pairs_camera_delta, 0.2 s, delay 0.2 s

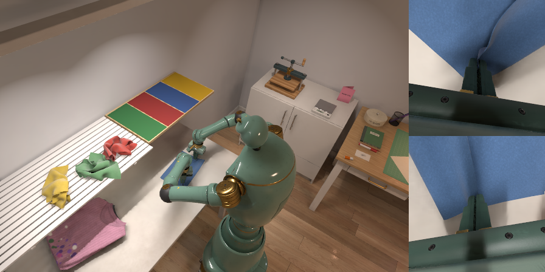R -62 145 1972, -15 71 68, -87 -42 25, 1. L -138 285 1827, -10 71 70, 99 -2 16, 3. Base. Camera 2302, 8 -71 -70

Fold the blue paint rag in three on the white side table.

R: position x=-3 y=+2 z=+4 rotation rx=+0.1 ry=-0.1 rz=+0.2 grip=+1 | L: position x=-1 y=+1 z=+3 rotation rx=+0.2 ry=-2.0 rz=-2.0 grip=+2 | base forward=+0 left=+0 turn_left=+0.0
